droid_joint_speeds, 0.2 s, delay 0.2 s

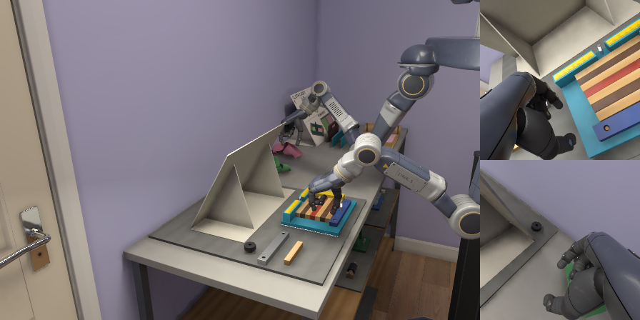R joints 43 33 14 99 23 -103 -16, 421 -487 163, 11 24 -97, 91 -42 0, 26, tips 15 18 125, 15 75 125, 6 43 74, -10 40 66, -21 39 60. L joints -16 24 -7 96 17 -84 -11, 477 -22 96, -4 -8 -100, -76 64 -2, 25, tips 15 -19 124, 15 -74 125, 6 -43 74, -10 -40 66, -21 -39 60. Torso joints 632. Base. Camera 903 924 596, -18 -93 -32, -98 20 -4

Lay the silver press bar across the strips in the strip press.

[0.00, 0.00, 0.00, 0.01, 0.00, 0.00, 0.00, 0.72, 0.000, 0.000, 0.000, 0.000, 0.000, 0.000, 0.000, 0.000, 0.000, 0.000, 0.000, 0.000, 0.000, 0.000, 0.000, 0.17, 0.66, 0.04, -1.17, 0.06, 0.43, -0.44, 0.74, 0.000, 0.000, 0.000, 0.000, 0.000, 0.000, 0.000, 0.000, 0.000, 0.000, 0.000, 0.000, 0.000, 0.000, 0.000, 0.000, 0.000, 0.000, 0.00]
